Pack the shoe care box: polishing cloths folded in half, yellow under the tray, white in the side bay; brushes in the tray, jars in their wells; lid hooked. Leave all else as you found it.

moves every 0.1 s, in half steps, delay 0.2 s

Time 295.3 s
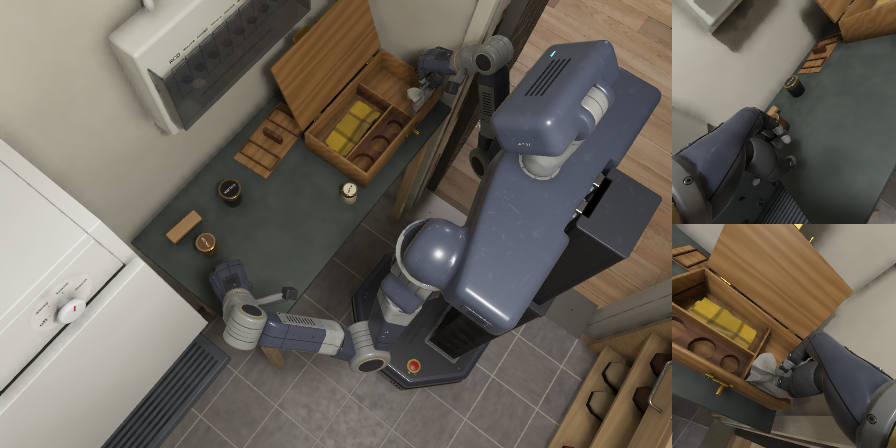C569 R565779457496600503421495562000t512536625i518551625m505551626r487547622l472549609e611796411 L454790329495599513540514410021t515471624i521436626m504436625r488435621l473433609e525788292

R488528511
R487528513
R485528516
R485526516
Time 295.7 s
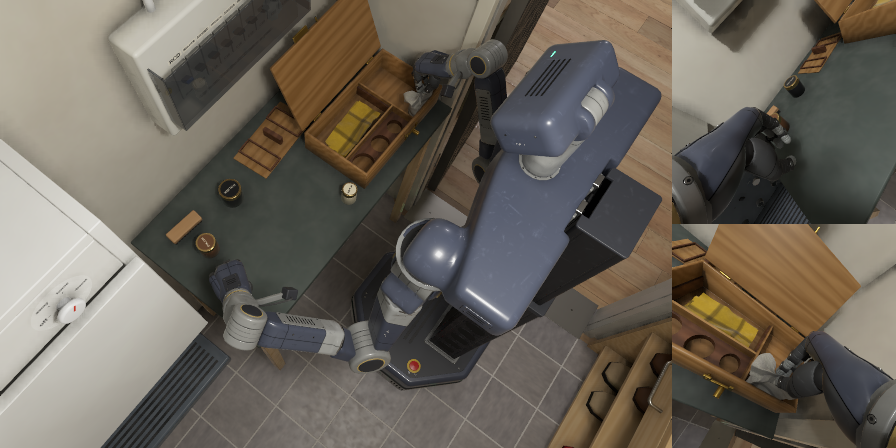C569 R564783459496600503421495562000t512536625i518551625m505551626r487547622l472549609e612796407 L454790329495599513540514410021t515471624i521436626m504436625r488435621l473433609e525788292

R483524516
R484524518
R486524518
R485524516
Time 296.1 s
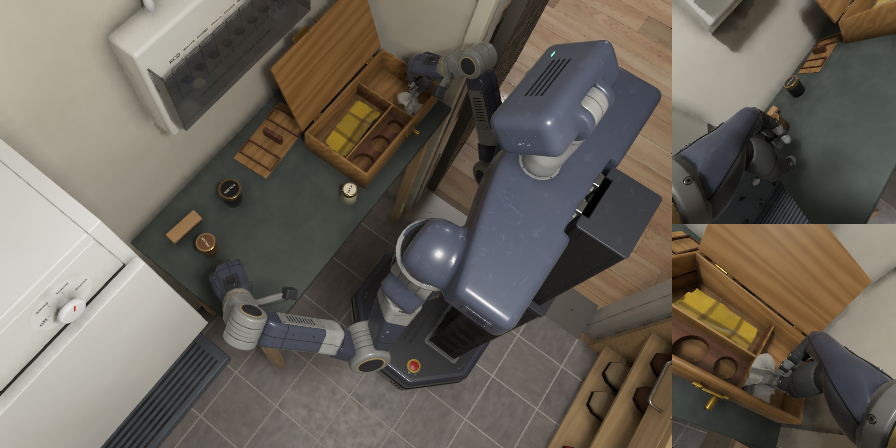C569 R560790463496600503421495561000t512536625i518551625m505551626r487547622l472549609e612796405 L454790329495599513540514410021t515471624i521436626m504436625r488435621l473433609e525788292

R485524516500500500500
R484524518
R484524518500500500500
R485524516500500498500
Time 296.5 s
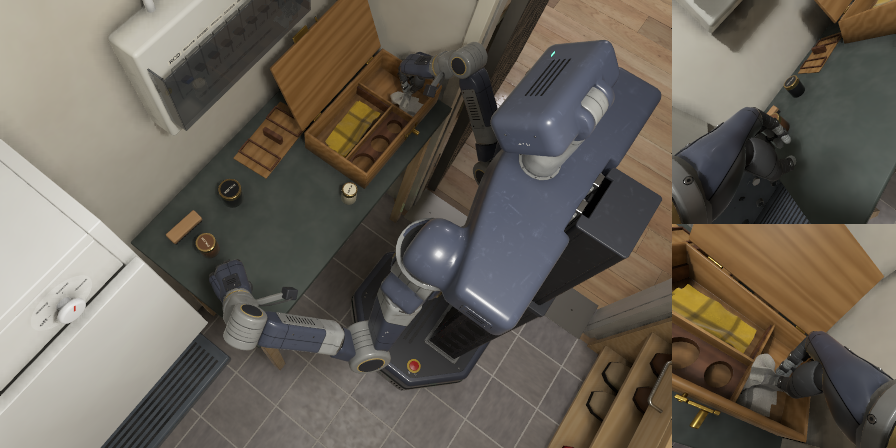C569 R556795467496600503421495561000t512536625i518551625m505551626r487547622l472549609e612796405 L454790329495599513540514410021t515471624i521436626m504436625r488435621l473433609e525788292

R483524516
R484524518
R484524518500500500500
R484524518498500499500
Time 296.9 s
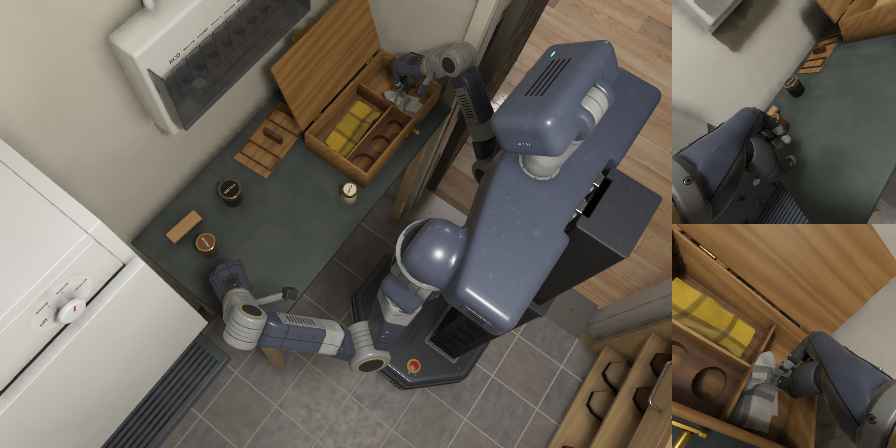C569 R553799470498600502421497561000t512536625i518551625m505551626r487547622l472549609e612796406 L454790329495599513540514410021t515471624i521436626m504436625r488435621l473433609e525788292

R483524516
R483524516
R485522514500500498500
R487520513
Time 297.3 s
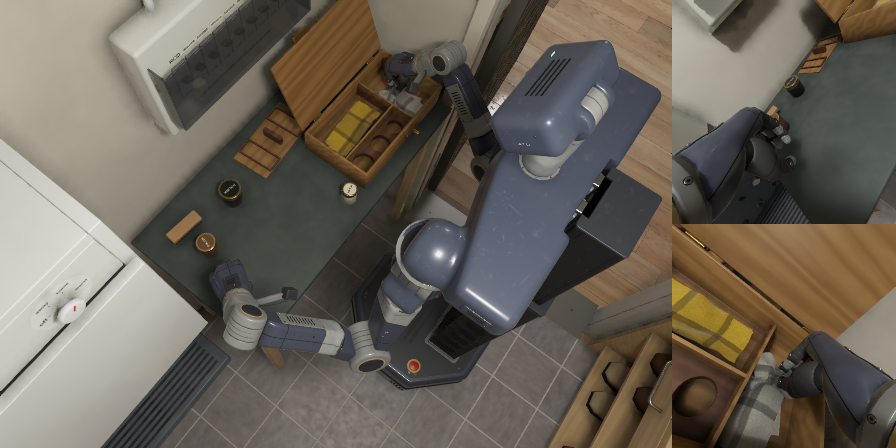C569 R548805475498600501421498561000t512536625i518551625m505551626r487547622l472549609e611796410 L454790329495599513540514410021t515471624i521436626m504436625r488435621l473433609e525788292

R488516511e502500516
R493512506e503500514
R499506502500502500500e501498506
Re499498502
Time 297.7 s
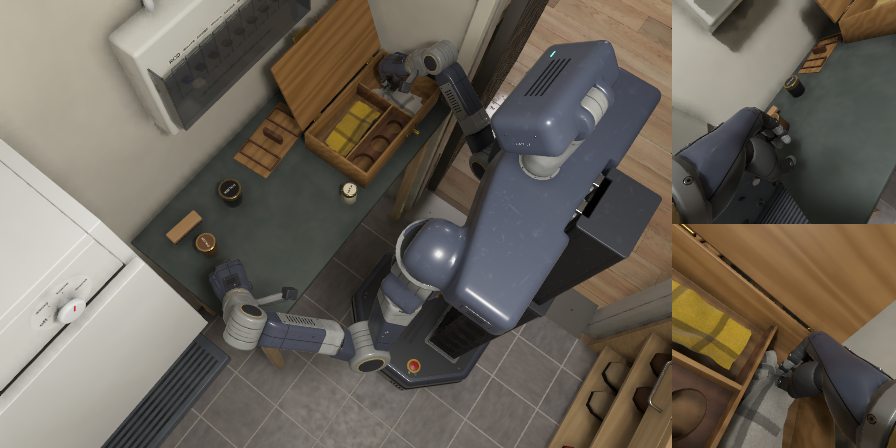C569 R545808477500600501421499561000t512536625i518551625m505551626r487547622l472549609e611796413 L454790329495599513540514410021t515471624i521436626m504436625r488435621l473433609e525788292

R500502500500500500500
hold
hold
R502504500
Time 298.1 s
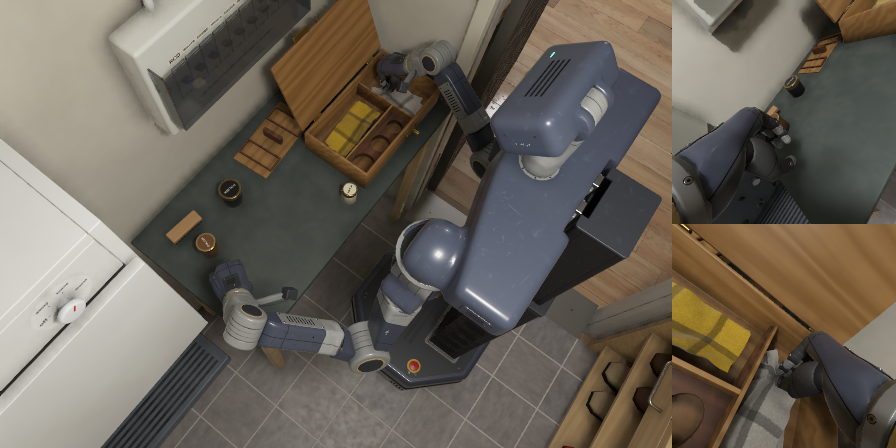C569 R545809478500600500421500562000t512536625i518551625m505551626r487547622l472549609e611796413 L454790329495599513540514410021t515471624i521436626m504436625r488435621l473433609e525788292

R502508500498500499500
R502512500
R500512500500500498500
R502508500500500498500
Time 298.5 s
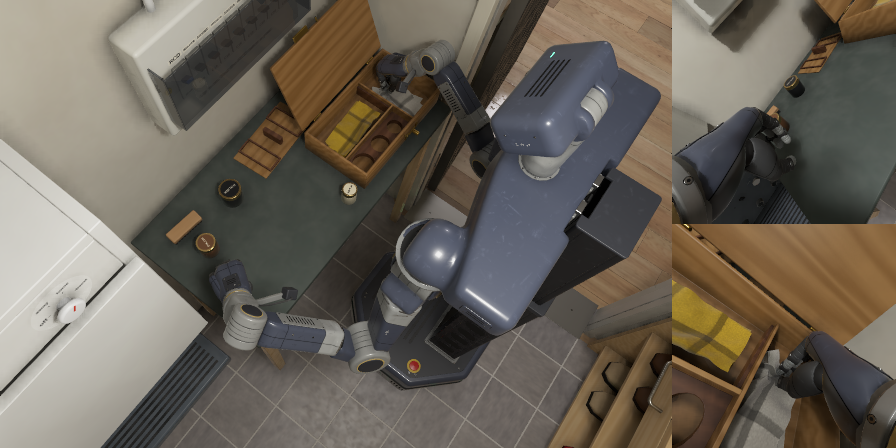C569 R545810477501600499421501562000t512536625i518551625m505551626r487547622l472549609e611796413 L454790329495599513540514410021t515471624i521436626m504436625r488435621l473433609e525788292

hold
hold
Rm500493496l500501500
R500506500t505517494i503494498m499500498r499507501l498506501
Rt504498499i503510501m499513500r499516501l498517501
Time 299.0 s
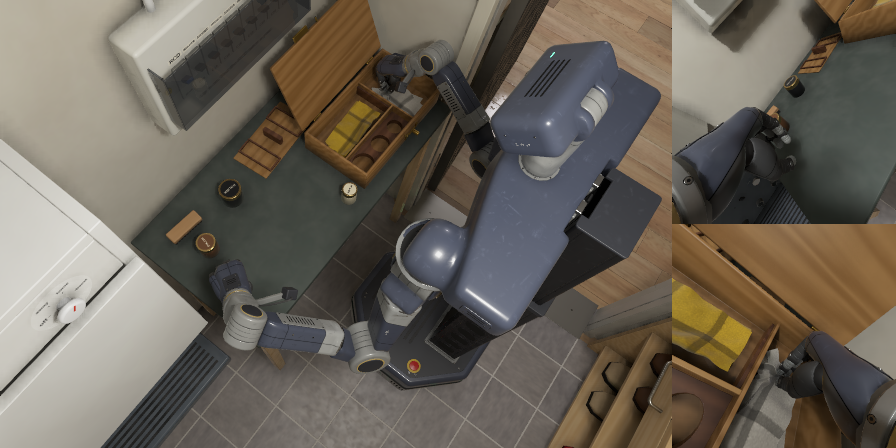C569 R545810478501600499421501562000t512536625i518551625m505551626r487547622l472549609e611796413 L454790329495599513540514410021t515471624i521436626m504436625r488435621l473433609e525788292

Rt503484499i502522500m500522500r500526501l500523500
R500506498t502480500i500522500m500517499r500517500
Rt501481500i500521498m500512499r501509499
Rt500493500i500514498m500507500r501504499l501506499
